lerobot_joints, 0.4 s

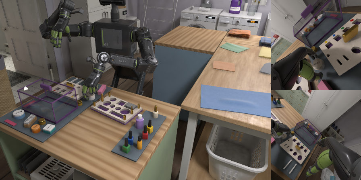R joints 97 31 -52 104 68 -116 59, 474 -132 286, 0 0 -100, 100 0 0, 96, tips 15 -12 123, 21 106 124, 4 106 125, -13 107 122, -28 104 102. L joints 69 27 -64 91 48 -78 40, 583 79 35, -1 0 -100, -96 28 1, 57, tips 15 -11 124, 24 -83 125, 7 -83 125, -10 -41 66, -22 -39 59. Torso joints 353. Base. Camera 1535 667 698, -82 -27 -50, -32 95 1
{"right_j1.pos": 96.8, "right_j2.pos": 30.9, "right_j3.pos": -51.6, "right_j4.pos": 104.2, "right_j5.pos": 68.1, "right_j6.pos": -115.5, "right_j7.pos": 59.5, "right_grip.pos": 100, "right_thumb_x.pos": 14.9, "right_thumb_y.pos": -11.9, "right_thumb_z.pos": 123.1, "right_index_x.pos": 21.1, "right_index_y.pos": 105.6, "right_index_z.pos": 124.2, "right_middle_x.pos": 3.9, "right_middle_y.pos": 106.2, "right_middle_z.pos": 125.3, "right_ring_x.pos": -12.6, "right_ring_y.pos": 106.7, "right_ring_z.pos": 121.6, "right_little_x.pos": -28.2, "right_little_y.pos": 104.3, "right_little_z.pos": 102.2, "left_j1.pos": 69.5, "left_j2.pos": 27.3, "left_j3.pos": -63.7, "left_j4.pos": 91.1, "left_j5.pos": 47.7, "left_j6.pos": -77.7, "left_j7.pos": 39.9, "left_grip.pos": 60, "left_thumb_x.pos": 15.0, "left_thumb_y.pos": -10.7, "left_thumb_z.pos": 124.2, "left_index_x.pos": 23.5, "left_index_y.pos": -82.8, "left_index_z.pos": 125.2, "left_middle_x.pos": 6.7, "left_middle_y.pos": -82.8, "left_middle_z.pos": 125.1, "left_ring_x.pos": -10.1, "left_ring_y.pos": -40.6, "left_ring_z.pos": 65.8, "left_little_x.pos": -21.7, "left_little_y.pos": -39.0, "left_little_z.pos": 59.2, "t1.pos": 353.2, "forward.pos": 0.0, "left.pos": 0.0, "turn_left.pos": 0.0}

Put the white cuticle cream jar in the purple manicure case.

{"right_j1.pos": 96.8, "right_j2.pos": 30.9, "right_j3.pos": -51.6, "right_j4.pos": 104.2, "right_j5.pos": 68.1, "right_j6.pos": -115.5, "right_j7.pos": 59.5, "right_grip.pos": 100, "right_thumb_x.pos": 14.9, "right_thumb_y.pos": -11.9, "right_thumb_z.pos": 123.1, "right_index_x.pos": 21.1, "right_index_y.pos": 105.6, "right_index_z.pos": 124.3, "right_middle_x.pos": 3.9, "right_middle_y.pos": 106.2, "right_middle_z.pos": 125.3, "right_ring_x.pos": -12.6, "right_ring_y.pos": 106.7, "right_ring_z.pos": 121.6, "right_little_x.pos": -28.2, "right_little_y.pos": 104.3, "right_little_z.pos": 102.2, "left_j1.pos": 69.4, "left_j2.pos": 27.3, "left_j3.pos": -63.7, "left_j4.pos": 91.1, "left_j5.pos": 47.6, "left_j6.pos": -77.6, "left_j7.pos": 39.9, "left_grip.pos": 39, "left_thumb_x.pos": 15.0, "left_thumb_y.pos": -23.7, "left_thumb_z.pos": 124.2, "left_index_x.pos": 23.5, "left_index_y.pos": -70.8, "left_index_z.pos": 125.2, "left_middle_x.pos": 6.7, "left_middle_y.pos": -70.8, "left_middle_z.pos": 125.1, "left_ring_x.pos": -10.1, "left_ring_y.pos": -40.6, "left_ring_z.pos": 65.5, "left_little_x.pos": -21.6, "left_little_y.pos": -39.0, "left_little_z.pos": 59.3, "t1.pos": 353.2, "forward.pos": 0.0, "left.pos": 0.0, "turn_left.pos": 0.0}
